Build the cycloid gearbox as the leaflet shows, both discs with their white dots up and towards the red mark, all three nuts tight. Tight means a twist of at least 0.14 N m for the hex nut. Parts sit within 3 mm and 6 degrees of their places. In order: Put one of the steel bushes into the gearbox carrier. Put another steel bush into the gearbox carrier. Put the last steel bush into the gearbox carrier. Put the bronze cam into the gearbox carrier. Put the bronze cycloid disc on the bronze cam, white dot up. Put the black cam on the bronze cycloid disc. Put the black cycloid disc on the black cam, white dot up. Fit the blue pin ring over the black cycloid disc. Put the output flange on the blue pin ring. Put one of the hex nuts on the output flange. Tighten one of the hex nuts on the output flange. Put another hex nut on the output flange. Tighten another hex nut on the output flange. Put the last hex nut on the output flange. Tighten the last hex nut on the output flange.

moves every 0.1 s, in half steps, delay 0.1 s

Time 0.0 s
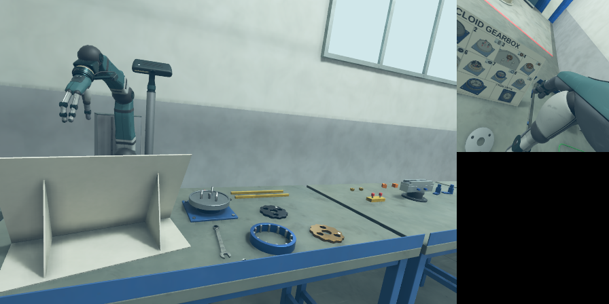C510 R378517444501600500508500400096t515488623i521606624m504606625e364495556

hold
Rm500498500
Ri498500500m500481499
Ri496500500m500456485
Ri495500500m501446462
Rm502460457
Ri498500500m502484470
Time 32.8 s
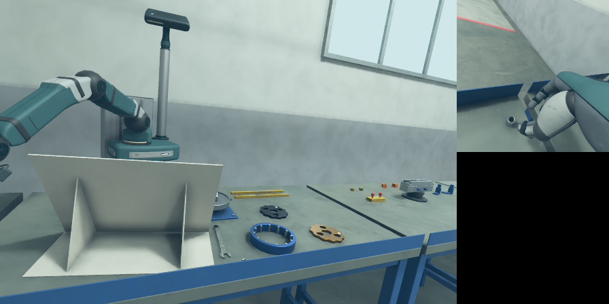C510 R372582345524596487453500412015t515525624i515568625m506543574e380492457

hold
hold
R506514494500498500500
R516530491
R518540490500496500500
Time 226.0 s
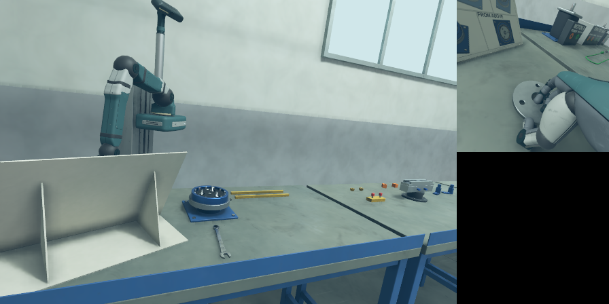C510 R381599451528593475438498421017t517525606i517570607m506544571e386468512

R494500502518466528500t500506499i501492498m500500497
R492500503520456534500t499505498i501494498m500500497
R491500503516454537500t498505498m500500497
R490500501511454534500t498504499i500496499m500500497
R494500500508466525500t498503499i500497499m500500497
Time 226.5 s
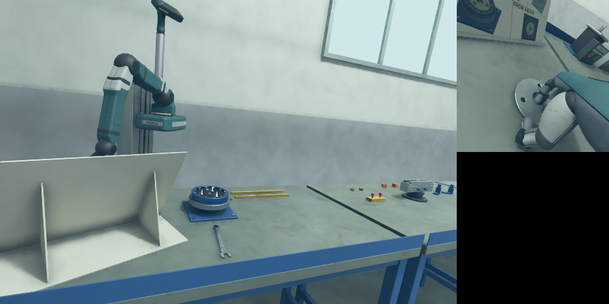C510 R378600453508600495467498406017t518524606i517569607m507544566e386465513

R498502501504484511500t498502499i500498500m500501498
R500502500m500501500
Rt499502499
Rt499503499i501496499
Rt499501499i500498499
R500500500t500501500i499500500m500500499
R501498502499504498500t500498500i500502500
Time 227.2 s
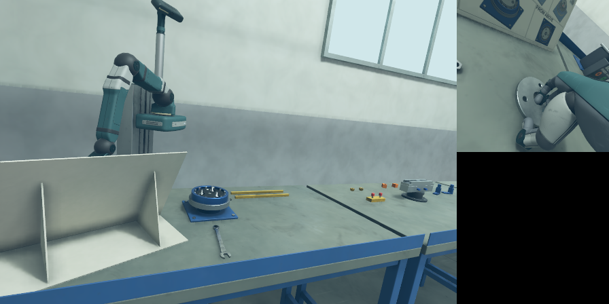C510 R377600453497600499483498402018t517524606i517570607m506545564e386465513

R503496503498508494500t499495501i499504500
R503498503497512491500t499495500i499504500
R504498501499514490500
R502500499499512492500i500501500m500499504
R502504499499506496500m500500506
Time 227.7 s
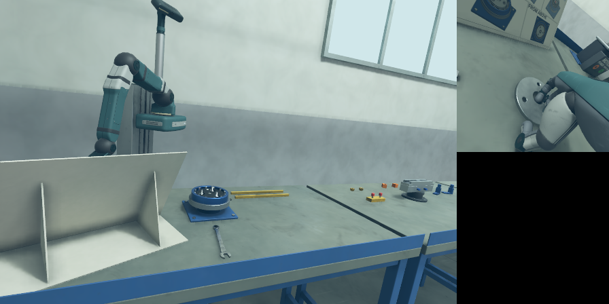C510 R378599454503600498474498403025t517519607i516574607m507545563e386464513

R500506500m500500506
R500504500m500500506
R500504500
hold
R500504500
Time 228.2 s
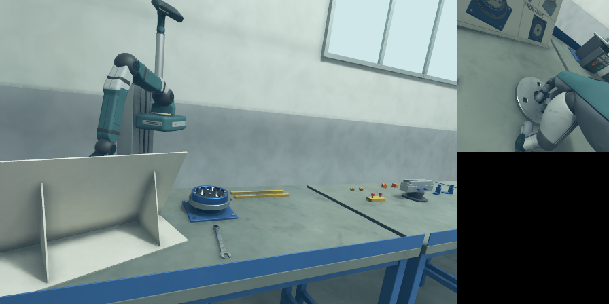C510 R378600454505600497472498404025t517519606i516574607m507544572e386465513

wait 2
Rt500505500i500496500m500500502
hold
Ri500498500
Ri500501500
hold
Rt501503500
hold
Rt501503500
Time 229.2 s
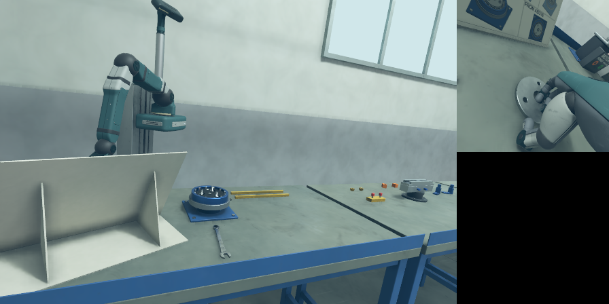C510 R378600454505600497472498404019t517525606i517573607m506544575e386465513

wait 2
Rt499500500i500497500m500500499
Rt500506498i501491497m500500497
Rt501512496i502486495
Rt501514495i502486494m500500497
Rt502515495i503485494m500500497
Rm500500497
Rm500500497
Rm500500497
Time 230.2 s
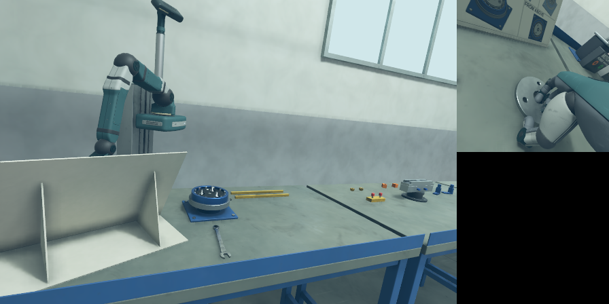C510 R378600454505600497472498404016t517527606i517571607m507544569e386465513

hold
R502500499502500499500m500500497
R502494499506500498500
R501488497514500497500t501513495i502486495m500500497
R499480496522498495500t500511496i501489496m500501498
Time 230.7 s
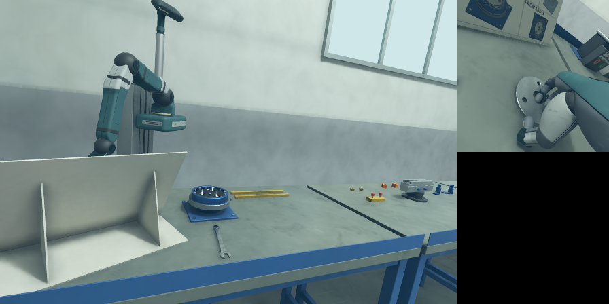C510 R378599454506600501472502404016t518526607i518571607m507544565e386464513

R498474494530500494500t500513494i501487495m500501498
R497474492534500493500t501514494i502486494
R499474490535500492500t502515493i503485493
R498472488535500492500t502516493i503484493
R497474486534500493500
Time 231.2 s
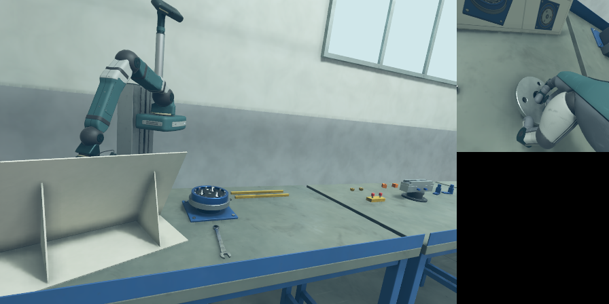C510 R378593453512595530473532409016t518527607i518571608m507545562e386462514

R496478487532500494500
R496480489530500494500
R496480489525500494500
R501474491516500497500
R508466497506498498500
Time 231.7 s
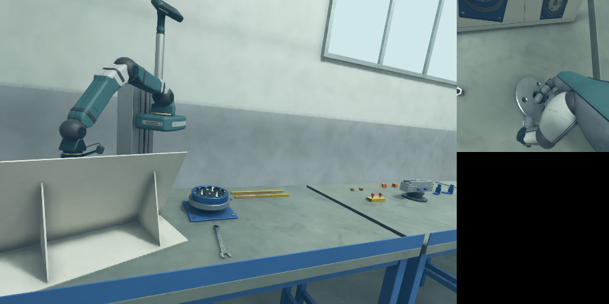C510 R377587451517582555476557422016t518527607i517571608m507545562e386469512

R525460504502494499500
R548458511500490500500
R568460515498488501500
R582464517500484500500
R587472520500482500500
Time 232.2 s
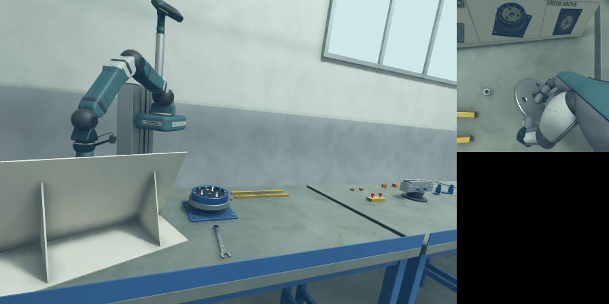C510 R389577453513581557482559421016t518527607i517572608m507545562e392461513

R589478521500482500500
R591478520500482500500
R591480520500482500500
R591482520500480500500
R591482520500480500500
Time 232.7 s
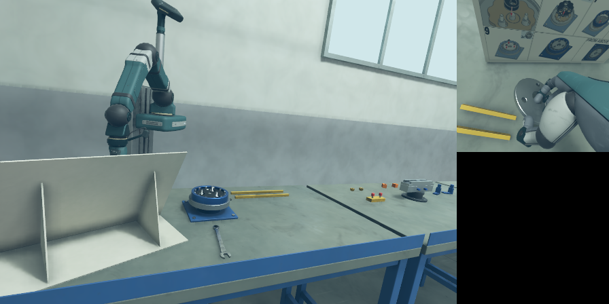C510 R414572459502581559497559419016t518527607i517572608m507545562e405452516

R591482520500480500500
R590480518500480500500
R591482520500480500500
R591482520500480500500
R589482521500480500500
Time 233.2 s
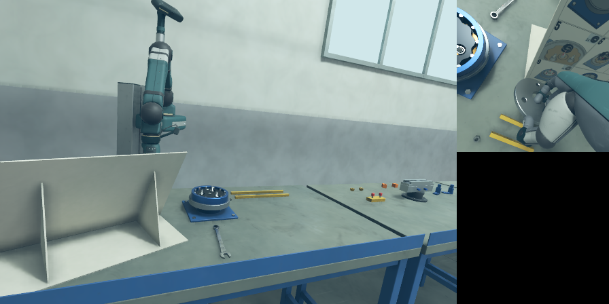C510 R438567465491580559513559421016t518527607i517572608m507545562e419449520

R591480520500480500500
R591482520500480500500
R591482520500480500500
R591484520500482500500
R591484520500482500500
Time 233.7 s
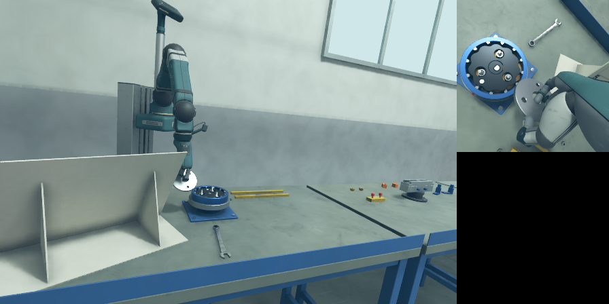C510 R463563471479580556528560425016t518527607i517572608m507545562e432448525

R587488520500482500500
R580492518500484500500
R564500515500488500500
R541506510497492499500
R521506506497496499500
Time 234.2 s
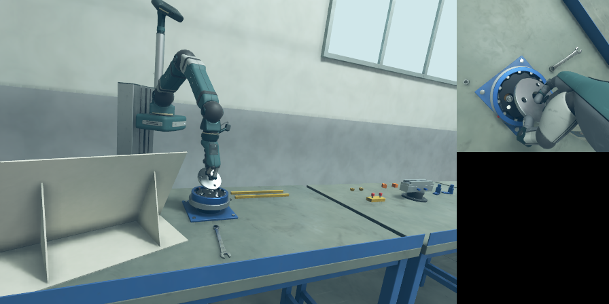C510 R484562476471579553538561430016t518527607i517572608m507545562e444453528

R507500502
hold
R500498500
hold
R501502502497498497500
R499512504489498493500
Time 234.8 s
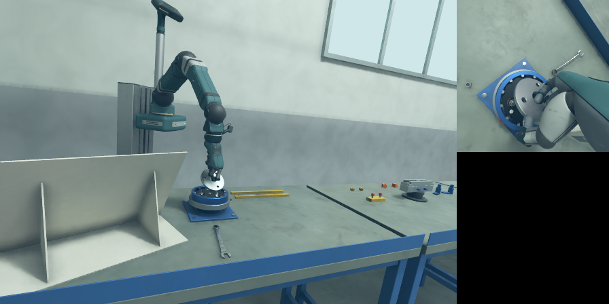C510 R485562476471580553539560430016t518527607i517572608m507545562e446454528

R501518508486498490500
R499518511484496490500
R501516508484496490500
R500512506486498490500
R497510505487500492500
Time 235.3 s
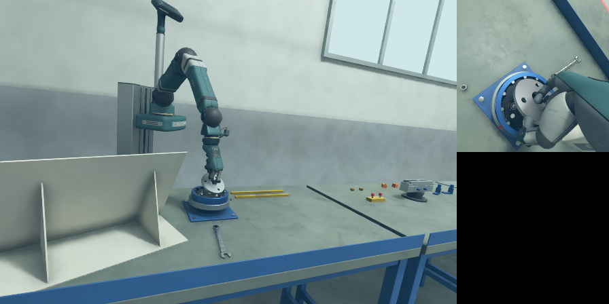C510 R486567477475587542545549425016t518527607i517572608m507545562e445450531

R496510506489500493500
R496510506489500493500
R497510505487500492500
R497508505486500490500
R497510505486500490500
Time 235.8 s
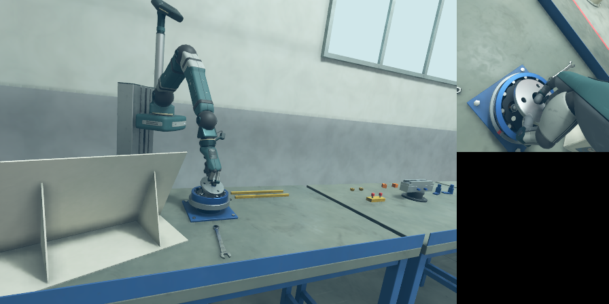C510 R485570478482593533548538421016t519527607i517571608m507545562e444446532

R497510505486500490500
R497510505484500490500
R499510504484500490500
R499510504486500490500
R497510505487500492500
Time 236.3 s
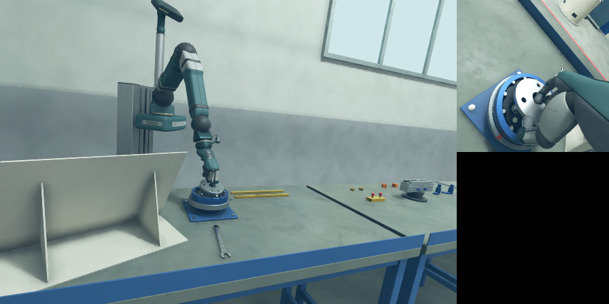C510 R485574479492598517551519416016t519527607i517571608m507545562e443444533

R497510503487500492500
R499510503487500492500t499516492
R499510503489500493500
R499510503489500493500
R499512503490500495500
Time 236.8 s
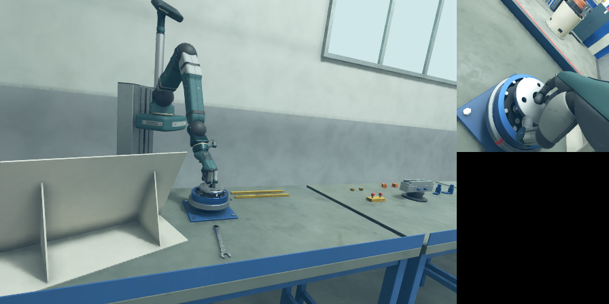C510 R485576479501600505552504415016t519526607i517571607m507545562e443445533

R499512503492500496500
R499516503
R499518503500500500500
hold
hold
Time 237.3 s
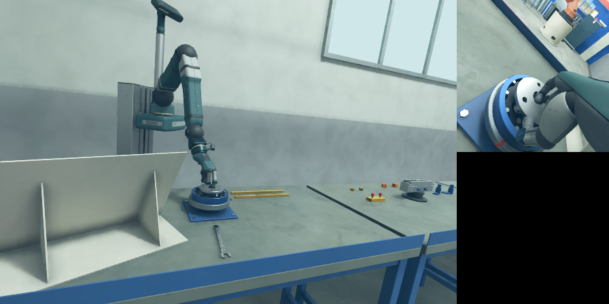C510 R485578479505600498552496415017t518526606i517571607m507545562e444446532

hold
R501510502506498504500
R501504502511498509500
R501498502514498510500
R501492502515498512500
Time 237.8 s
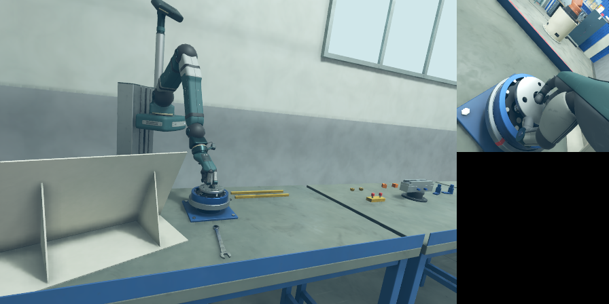C510 R484578479502600502553500415017t518526606i517571606m507545562e444446532

R501488502515496512500
R501488502512496511500
R500492500506498504500
R501498502497500499500
R499504503492500494500
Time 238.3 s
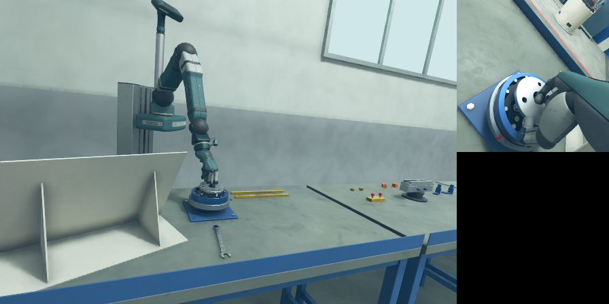C510 R484576479494599511554513417016t518526607i517571607m507545562e443444533

R499508503490500495500
R499508503492500494500
R499510503492500496500
R501512502495498497500
R501514502497500499500
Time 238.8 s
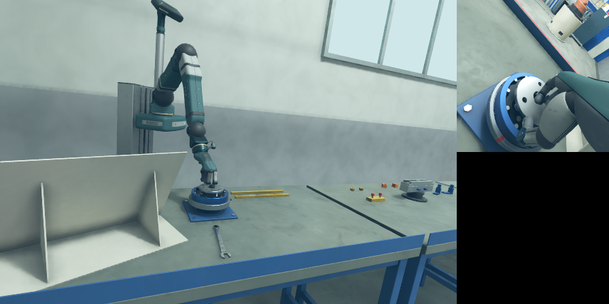C510 R484577479500600503554503416016t518526607i517571607m507545562e443445533

R501514502
hold
hold
R501508502506498504500
R503502501511498509500
R502498499514498510500
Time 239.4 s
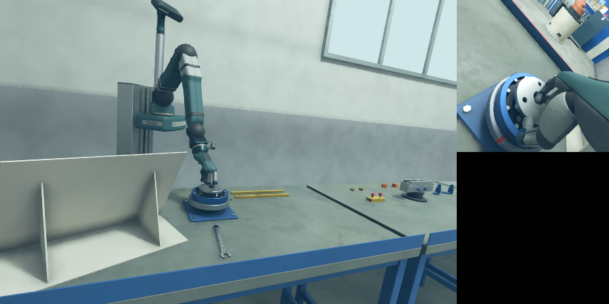C510 R484578479500600502554502416017t518526606i517571607m507545562e444446533

R502492499516498511500
R502490499516498511500
R502490499514498510500
hold
R501500502499500498500
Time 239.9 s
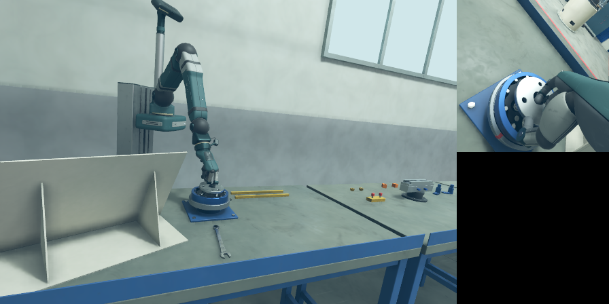C510 R484575479491598515554517418016t518526607i517570607m507545562e443445533

R501506504492500496500
R499508504492498494500
R499510503492500494500
R499512503492500496500
R501514502495500497500
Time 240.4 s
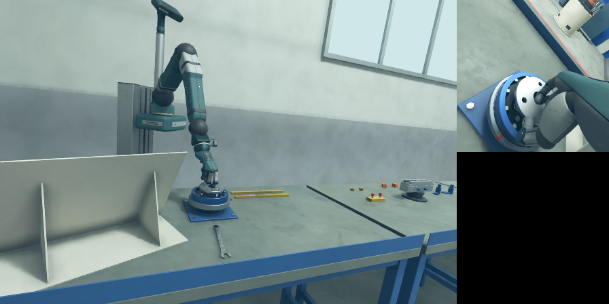C510 R484576479495599509555510417016t518526607i517570607m507545562e443445533

R501516502
R501514502
Rt499517491
R501514502503498503500
hold
